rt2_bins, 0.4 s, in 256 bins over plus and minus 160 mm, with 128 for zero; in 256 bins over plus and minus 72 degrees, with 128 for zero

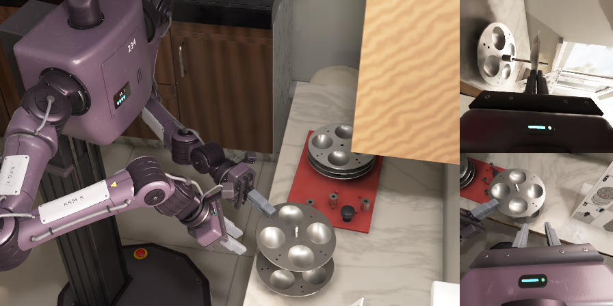R 502 -214 215, 49 33 -81, 56 -83 0, 35. L 510 -59 149, 92 -35 -19, 18 -7 98, 2. Base. Camera 931 -1078 1387, -33 65 -69, 91 41 -4

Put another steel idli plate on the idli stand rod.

0 128 128 128 128 128 128 175 128 128 83 125 120 127 255 128 128 128
